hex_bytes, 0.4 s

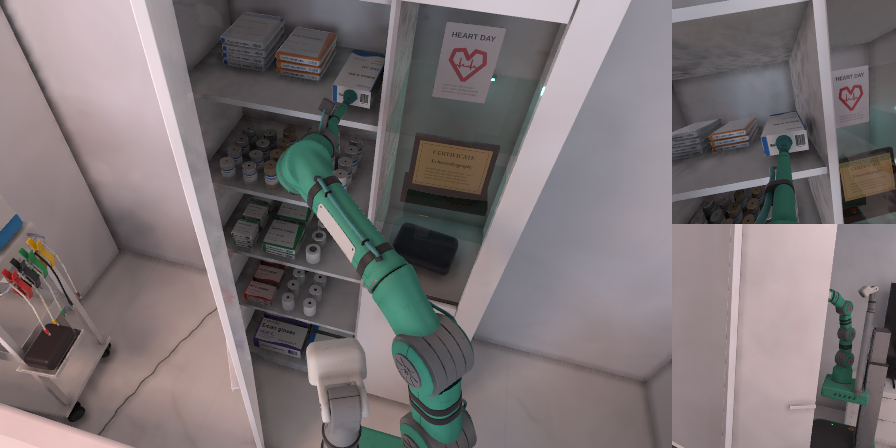R 49 592 944, 30 11 95, 95 0 -30, 0. Camera 1995, 2 73 68, 100 -3 0

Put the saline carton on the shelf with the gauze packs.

7DF7D05097FC85C7F6FFF
